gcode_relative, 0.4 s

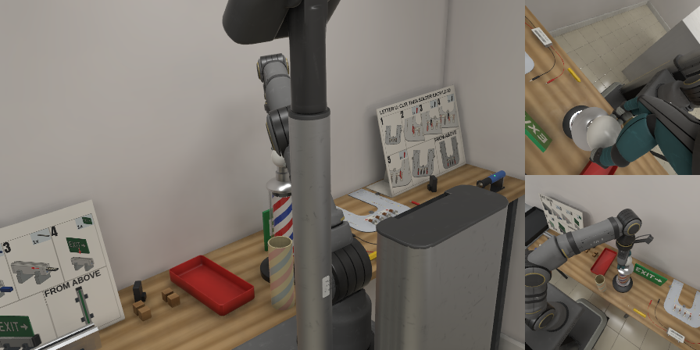R 452 -196 336, 49 3 -87, -87 -6 -49, 48, tips 14 10 105, 18 71 105, 3 69 105. Base. Camera -574 607 831, 75 -54 -39, -60 -80 -6

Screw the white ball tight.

G91 G1 X2.7 Y-2.6 Z-0.6 A-0.2 B0.0 C50.1 S69.3
M100 (thumb) -0.9 -11.8 0.0
M100 (index) 0.0 11.5 0.0
M100 (middle) 0.9 10.8 0.2
